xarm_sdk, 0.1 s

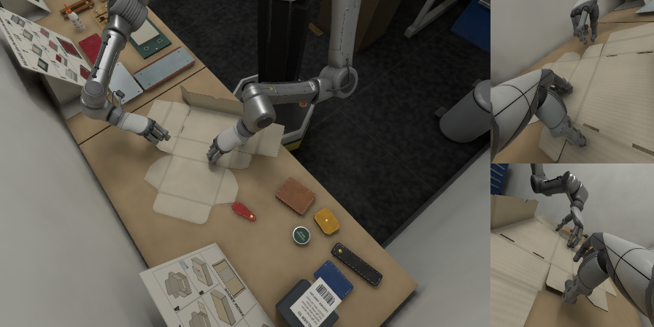R 705 -140 842, -3 39 -92, -9 92 39, 28, tips 15 20 122, 17 82 123, 6 47 80, -11 43 71. L 632 83 818, -6 -15 -99, -81 58 -4, 104, tips 9 8 133, 25 -112 135, 6 -112 135, -11 -113 131. Base. Camera 968 371 1654, -34 -22 -91, -44 90 -5
right.set_servo_cartesian([704.8, -140.0, 841.8, 157.2, 0.2, -174.6])
right.set_gripper_position(231)
right.move_thumb(14.7, 20.1, 121.7)
right.move_index(16.7, 81.6, 123.3)
right.move_middle(6.4, 47.3, 80.2)
right.move_ring(-10.8, 43.5, 71.3)
left.set_servo_cartesian([632.2, 83.3, 818.1, -177.9, -8.9, -126.0])
left.set_gripper_position(850)
left.move_thumb(9.1, 8.4, 132.6)
left.move_index(24.9, -112.4, 134.9)
left.move_middle(6.4, -112.0, 135.3)
left.move_ring(-11.4, -113.4, 131.3)
base.move(0.0, 0.0, 0.0)

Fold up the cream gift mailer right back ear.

right.set_servo_cartesian([708.8, -158.1, 822.2, 159.4, 0.0, -174.5])
right.move_thumb(15.0, 20.3, 121.7)
right.move_index(16.8, 81.2, 123.5)
right.move_middle(6.4, 47.3, 80.8)
right.move_ring(-10.8, 43.5, 71.9)
left.set_servo_cartesian([627.8, 84.2, 803.1, -180.1, -9.8, -126.0])
left.set_gripper_position(735)
left.move_thumb(9.7, 6.1, 133.2)
left.move_index(24.9, -112.5, 134.8)
left.move_middle(6.5, -99.0, 137.5)
left.move_ring(-11.3, -113.3, 131.3)
base.move(0.0, 0.1, 0.0)
